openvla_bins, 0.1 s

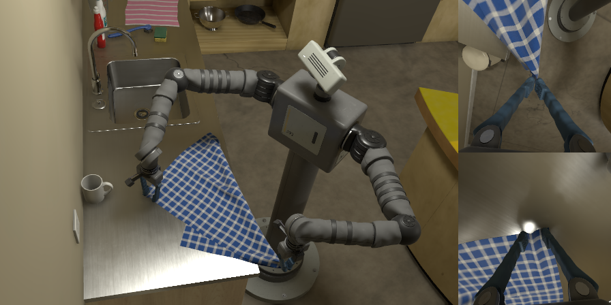R -312 168 1888, -9 66 75, -80 -50 34, 31. L 204 407 1691, -9 66 75, 91 -26 33, 2. Camera 1567, 8 -66 -75

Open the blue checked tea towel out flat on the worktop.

128 129 128 130 128 128 44 128 128 128 128 128 128 8
